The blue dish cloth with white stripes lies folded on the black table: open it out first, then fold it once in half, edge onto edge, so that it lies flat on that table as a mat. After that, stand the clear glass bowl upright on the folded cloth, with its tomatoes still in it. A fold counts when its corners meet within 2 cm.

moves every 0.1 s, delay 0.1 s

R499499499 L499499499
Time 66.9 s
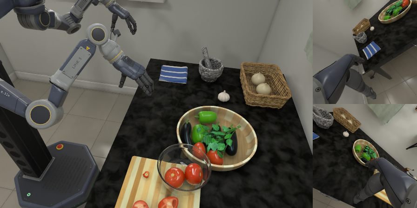C543 R482633418500600500598500478096t515488623i521606624m504606625r487607622l472604602e412627378 L458630534500600500402500522096t515512623i521394624m504394625r487393622l472396602e381631561

Lm500502500
Li498500500m500519499r500511501l500502501
Li496500500m500544485r500542494l502524507
Li495500500m501555462r502563467l506554496
Lm502540457r503550448l507561468
Li498500500m502517470l505538455
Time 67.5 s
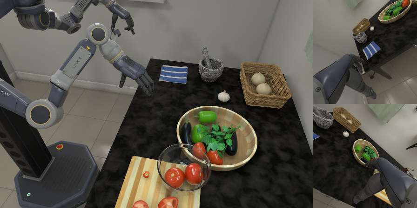C543 R482633418500600500598500478096t515488623i521606624m504606625r487607622l472604602e412627378 L458630534500600500402500522076t515512623i517395624m505448599r488450602l476439605e381631561

Lm501504488l501510465
Lm500501494l500500486
Lm500500495r500499495l501500495
R497498497 L503500498501502499500l500499497
R494495494 L509502497501506499500
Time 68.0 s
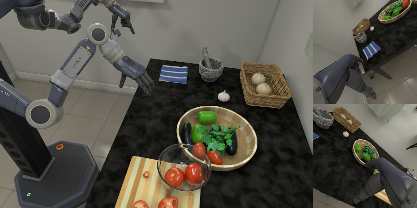C543 R482633418500600500598500478096t515488623i521606624m504606625r487607622l472604602e412627378 L459630534500600500402500522072t515512623i515394624m506457575r490460568l479462561e381631561

R492492489 L517504495502510498500l500499499
R490491486 L523505494503513497500
R489490485 L526505494503515497500
R488491484 L527506494503516497500
R488492485 L527507493503516497500
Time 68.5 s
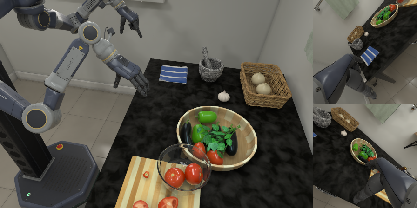C543 R478628412500600500598500478096t515488623i521606624m504606625r487607622l472604602e411628374 L471633531504600504410502544072t515512623i515394624m506456574r490460566l479461560e388631560

R488494485 L527507493503516497500t500499500i500501500e519494496
R488496484 L528507494503516496500t500496501i500503501e519492496
R488497484 L527507494503516496500t500487503i500512503m500500498r500500498l500500498
R489498484 L527507493503516496500t500493502i500507502m500500499r500501500l500500499
R489500484 L527508493503516497500t500481503i500520503m500500498r500500498l500500499
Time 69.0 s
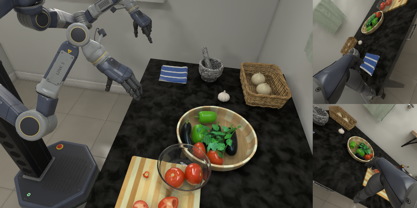C543 R472626404500600500598500478096t515488623i521606624m504606625r487607622l472604602e408629369 L487637528512599507428503569060t515505625i515402626m506456573r490460565l479461559e399627557

R488502484 L528509494503516497500t500500499i500501499m500500501r500500501l500500501
R488503485 L528508494503516496500t500495498i500506498
R488503485 L527508494503515496500t500499498
R488505484 L526509493503515497500t500493499i500509499
R489506485 L526510494503515497500t500489500i500513500
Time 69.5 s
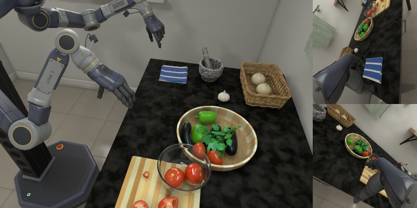C543 R466628396500600500598500479096t515488623i521606624m504606625r487607622l472604602e404633364 L503643525519598508452502588046t515495625i515413625m506456574r490460566l478461559e412623550

R490506486 L524509495503515497500t500489500i500513500
R491505488e491506491 L519507495502512497500t500489500i500512500
R493505491e493504492 L514504496502508497500t500491500i500505500
R495503495 L507502498501505498500t500495500
Lt501490498i501513497m500500499r500500499l500500499
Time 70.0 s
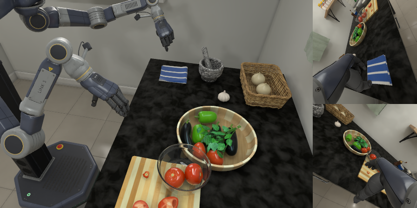C543 R462631390500600500598500478096t515488623i521606624m504606625r487607622l472604602e399637359 L515647523525597507473500596022t515480625i516429625m506456574r490460566l478461559e424616541

L499499500t500498500i500502500m500500501r499500500l501500500
Lt501490498i501509498m500500499r500500499
Lt502477493i503519493m500500497r500500497l500500498
Lt499502501i499496501m500500501r500500501l500500501
Lm500500502r500500501l500500501
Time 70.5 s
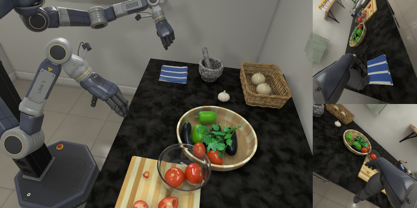C543 R462631390500600500598500478096t515488623i521606624m504606625r487607622l472604602e398638359 L516647523525597506474501597000t517461621i518447621m506457572r490460564l479461558e425615541

R498499498 L497498498
hold
hold
hold
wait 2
R498504499e499506500 L498504499e501501500
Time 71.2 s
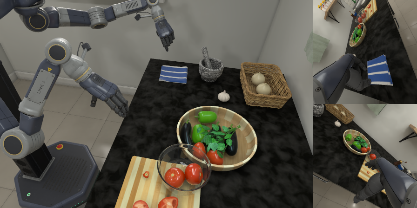C543 R461631389500600500598500478096t515488623i521606624m504606625r487607622l472604602e398638359 L515647522525597506474501597017t515476625i515431625m506456574r490460566l479461560e425616541

R498513499e499514500 L498512499e501510500
R499520499e499521500 L498519499e501518499
R499524499e498523500 L499523499e501521498
R499522499e498522500 L499522500e502520498
R499518499e500519500 L499518499e502518498
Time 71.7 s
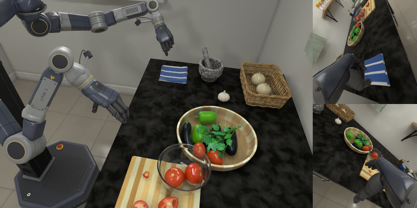C543 R461639389500600500598500478096t515488623i521606624m504606625r487607622l472604602e397646359 L515655522525597506474501597017t515476625i515431625m506456574r490460566l479461560e425623541

R499512500e503515500 L498512499e502515499
Re503507500 Le502508500
hold
hold
hold
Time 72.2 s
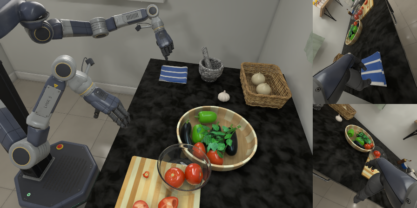C543 R462645389500600500598500478096t515488623i521606624m504606625r487607622l472604602e398652359 L515661522525597506474501597017t515476625i515431625m506456574r490460566l479461560e425629542

hold
L502508499501502500500
L504518500501504500500
L504523500501504500500
L502524500501503500500
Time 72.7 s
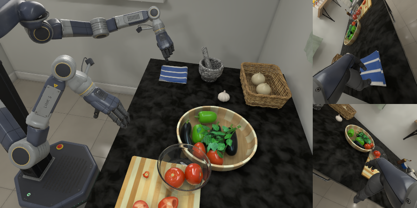C543 R461645389500600500598500478096t515488623i521606624m504606625r487607622l472604602e398652359 L516665523525597506477500597017t515476625i515431625m506456574r490460566l479461560e426629540

L500522500
L499518499500500500500
L499515499
L499512499
L498507499
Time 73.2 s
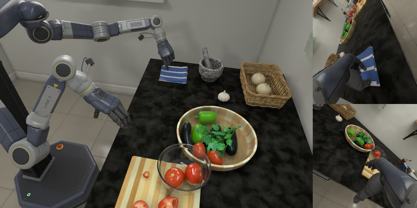C543 R461645389500600500598500478096t515488623i521606624m504606625r487607622l472604602e398652359 L517677523525597506479499598017t515476625i515431625m506456574r490460566l479461560e427633536

hold
hold
hold
L499500500t501499499
hold
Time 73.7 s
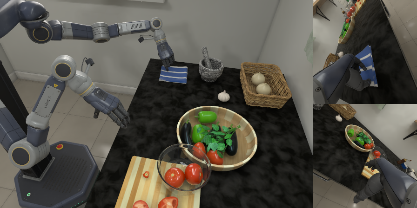C543 R461645389500600500598500478096t515488623i521606624m504606625r487607622l472604602e398652359 L517679523525597506479499598017t515476625i515431625m506456574r490460566l479461560e427634536

L499500499
L499501499
L499501499
L499502499t501500500i500499500
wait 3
Lt500496500i499504500
Li500504500
hold
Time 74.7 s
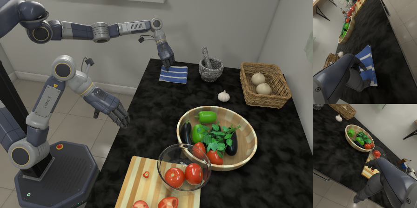C543 R461645389500600500598500478096t515488623i521606624m504606625r487607622l472604602e398652359 L517679523525597506479499598015t515475624i515433625m506457574r490460566l479461560e427633536

L499502500t500501500i500501500
Lt501495499i501507498m500500499r500500499l500500499
Lt502488497i502513496m500500497r500500497l500500497
Lt502484496i503516495l501500497
Lm500500497r500500497
Lt501492498i501507498m500500497r500500497l501499498
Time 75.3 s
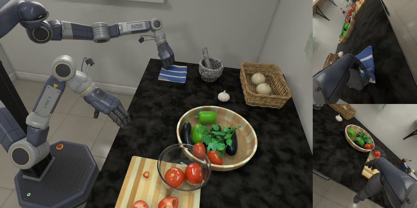C543 R461645389500600500598500478096t515488623i521606624m504606625r487607622l472604602e398652359 L518680523525597506479499598000t515464622i517445622m506457572r490460563l479461557e428633535

L498501499m500500497l501500498
Lt501494499i500506499m500500497r500500497l500500498
L499502500t501497500i500503500m500500497l500500498
Lt501499500i500501500m500500497r500499497l500500498
Lt501500501i500500501m500500497l500499498
